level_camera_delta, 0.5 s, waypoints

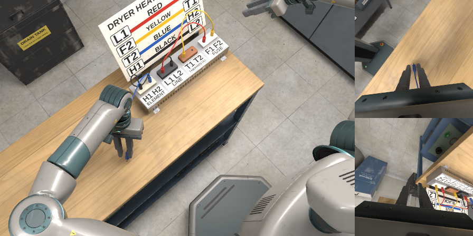R 259 874 737, -57 76 31, -49 -1 -87, 27. L -176 962 222, -4 94 -34, -99 0 10, 22. Base. Camera 1008, 0 94 34, 100 0 0

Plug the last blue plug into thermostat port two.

R500500500 L501522500501500499500 B500500500
